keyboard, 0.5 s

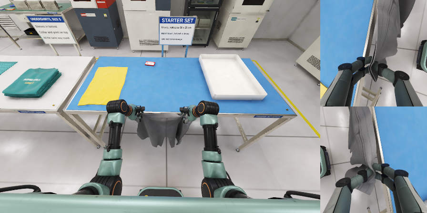R 144 629 425, -30 86 42, 15 -40 91, 0, tips 0 -10 144, 12 5 144, -12 5 144. L -120 628 431, 31 86 41, 13 40 -91, 0, tips 0 5 142, 12 -8 145, -12 -8 145. Base. Head 1 51. Camera 714, 0 78 62, 100 0 0

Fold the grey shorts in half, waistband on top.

B 40 0 0.0
